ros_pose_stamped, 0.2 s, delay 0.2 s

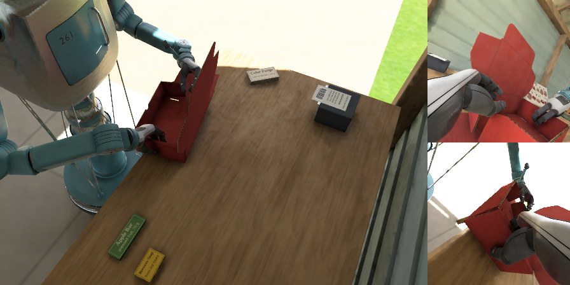R 438 -117 813, 38 9 -92, -14 99 4, 5, tips 15 39 123, 21 58 124, 4 59 123. L 409 116 857, 11 -98 -19, -93 -4 -36, 17, tips 15 -47 123, 21 -77 125, 3 -80 125. Base. Camera 857 -576 1689, -26 52 -81, 90 43 0
right_pose: {position: {x: 0.4382, y: -0.1174, z: 0.8132}, orientation: {x: -0.067, y: 0.978, z: 0.035, w: 0.196}}
right_gripper: {position: 0.0051}
right_thumb: {thumb_x: 0.0148, thumb_y: 0.0385, thumb_z: 0.1228}
right_index: {index_x: 0.0207, index_y: 0.0580, index_z: 0.1242}
right_middle: {middle_x: 0.0041, middle_y: 0.0593, middle_z: 0.1232}
left_pose: {position: {x: 0.4091, y: 0.1162, z: 0.8566}, orientation: {x: 0.471, y: -0.611, z: 0.544, w: 0.329}}
left_gripper: {position: 0.0167}
left_thumb: {thumb_x: 0.0155, thumb_y: -0.0472, thumb_z: 0.1225}
left_index: {index_x: 0.0213, index_y: -0.0774, index_z: 0.1252}
left_middle: {middle_x: 0.0028, middle_y: -0.0805, middle_z: 0.1249}
base: {forward: 0.0000, left: 0.0000, turn_left: 0.000}

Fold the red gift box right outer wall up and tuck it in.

right_pose: {position: {x: 0.4442, y: -0.1178, z: 0.8118}, orientation: {x: -0.083, y: 0.954, z: 0.045, w: 0.285}}
right_gripper: {position: 0.0001}
right_thumb: {thumb_x: 0.0153, thumb_y: 0.0475, thumb_z: 0.1198}
right_index: {index_x: 0.0209, index_y: 0.0508, index_z: 0.1221}
right_middle: {middle_x: 0.0042, middle_y: 0.0562, middle_z: 0.1219}
left_pose: {position: {x: 0.4094, y: 0.1161, z: 0.8565}, orientation: {x: 0.471, y: -0.611, z: 0.545, w: 0.329}}
left_gripper: {position: 0.0170}
left_thumb: {thumb_x: 0.0153, thumb_y: -0.0474, thumb_z: 0.1221}
left_index: {index_x: 0.0212, index_y: -0.0776, index_z: 0.1252}
left_middle: {middle_x: 0.0025, middle_y: -0.0799, middle_z: 0.1248}
